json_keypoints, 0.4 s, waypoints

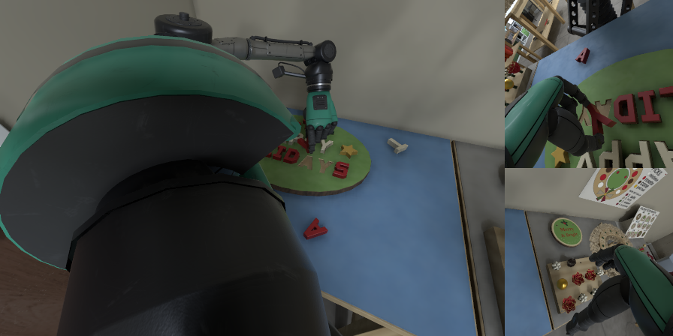R 425 67 381, 0 0 -100, 100 0 0, 96, tips 15 -12 123, 21 106 124, 4 106 125, -13 107 122, -28 104 102. L 335 468 76, 0 0 -100, 35 94 0, 30, tips 15 -15 124, 15 -76 125, 6 -45 63, -11 -43 56, -22 -42 51. Base. Head 71 47. Camera 60 76 500, 16 64 -75, 94 -33 -8
{"right": {"points": [425.7, 67.4, 500.7, 367.4, 67.0, 380.9, 483.4, 67.0, 380.6], "thumb": [14.9, -12.0, 123.1], "index": [21.1, 105.6, 124.2], "middle": [3.9, 106.2, 125.3], "ring": [-12.5, 106.7, 121.6], "little": [-28.2, 104.3, 102.2]}, "left": {"points": [334.5, 467.9, 196.2, 343.9, 491.5, 76.2, 326.1, 444.4, 76.1], "thumb": [14.8, -15.2, 124.1], "index": [14.9, -76.0, 125.4], "middle": [6.4, -45.1, 62.8], "ring": [-10.6, -42.6, 55.8], "little": [-22.2, -41.9, 50.8]}, "base": [0.0, 0.0, 0.000], "head": [1.239, 0.822]}

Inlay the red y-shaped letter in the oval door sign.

{"right": {"points": [425.8, 67.2, 500.7, 367.4, 66.8, 380.9, 483.4, 66.9, 380.5]}, "left": {"points": [358.9, 417.3, 189.7, 372.4, 428.2, 69.7, 344.8, 407.0, 69.7], "thumb": [15.7, -27.9, 122.4], "index": [16.3, -62.4, 123.4], "middle": [6.4, -44.3, 63.3], "ring": [-10.8, -42.9, 55.5], "little": [-21.6, -41.5, 51.2]}}
